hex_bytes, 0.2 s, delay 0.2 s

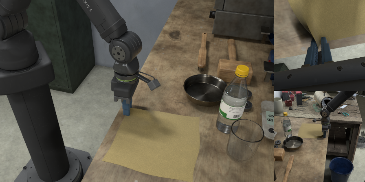R -33 594 642, 0 100 -3, -25 -3 -97, 11. Camera 608, 0 63 78, 100 1 0

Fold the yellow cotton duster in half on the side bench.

8008318008127E0800F29
